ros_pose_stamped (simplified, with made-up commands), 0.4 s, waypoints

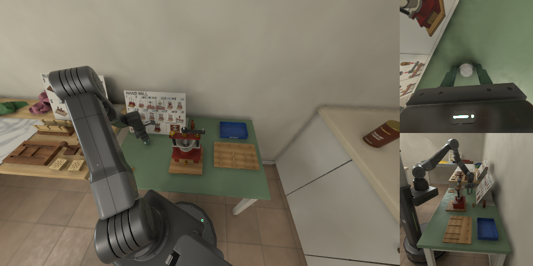R 461 -370 16, -1 0 -100, -90 43 0, 48. Base. Head -61 50. Camera -131 -69 776, 31 -56 -77, -88 -48 0
pose: {position: {x: 0.4615, y: -0.3697, z: 0.0162}, orientation: {x: 0.536, y: -0.844, z: -0.001, w: 0.002}}
gripper: {position: 0.0481}
base: {forward: 0.0000, left: 0.0000, turn_left: 0.000}
head: {pan: -1.066, tilt: 0.880}

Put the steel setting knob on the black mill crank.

pose: {position: {x: 0.4613, y: -0.3698, z: 0.0140}, orientation: {x: 0.536, y: -0.844, z: -0.001, w: 0.002}}
gripper: {position: 0.0082}
base: {forward: -0.0001, left: 0.0002, turn_left: 0.000}
